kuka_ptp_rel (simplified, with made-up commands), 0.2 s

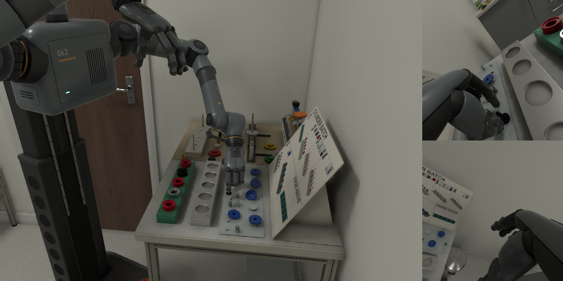R joints 83 65 -40 114 -103 102 -118, 469 -84 489, 0 0 -100, 100 0 0, 96, tips 17 -13 122, 29 106 123, 6 107 125, -18 107 121. L joints 50 63 -82 99 89 -21 -23, 548 164 33, 3 -7 -100, -50 86 -7, 9, tips 17 -28 123, 25 -64 125, 6 -44 75, -13 -40 66. Torso joints 791. Base. Camera 907 -680 645, -41 80 -43, 89 46 0

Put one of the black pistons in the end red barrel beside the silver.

L: PTP_REL {A1 -0.15, A2 -0.25, A3 0.04, A4 -0.39, A5 0.26, A6 0.05, A7 -0.43}
L: GRIP(9.7)
